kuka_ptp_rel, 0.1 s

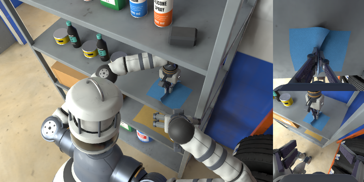R joints 149 62 119 131 -60 -98 53, 285 -177 1081, 51 27 -82, 47 -88 0, 120. L joints 133 -9 77 44 -63 -94 50, 491 -50 921, 0 -2 -100, -3 -100 2, 3. Torso joints 387. Camera -88 -312 1836, 44 35 -82, 53 -84 -7

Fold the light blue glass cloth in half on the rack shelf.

R: PTP_REL {A1 -0.06, A2 0.07, A3 -0.03, A4 -0.01, A5 -0.04, A6 0.01, A7 -0.09}
L: PTP_REL {A1 0.41, A2 1.40, A3 0.97, A4 0.89, A5 0.94, A6 1.26, A7 0.79}
L: GRIP(6.0)
